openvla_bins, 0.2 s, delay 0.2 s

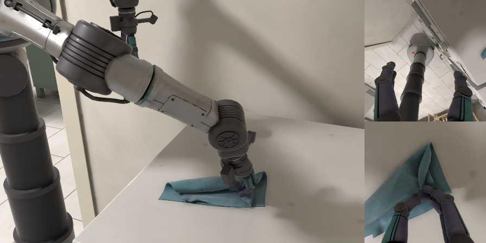R 111 125 735, 25 69 68, 85 18 -50, 0, tips 0 -5 97, 8 3 97, -8 0 97. L -117 -144 913, 4 90 43, 35 39 -85, 83, tips 0 50 96, 8 -49 97, -8 -49 97. Camera 456, -4 -90 -43

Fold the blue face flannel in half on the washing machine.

129 124 126 127 129 127 2 128 128 128 128 128 128 128 128 128 128 128 128 128 128 128 255 128 128 128 128 128 128 128 128 128
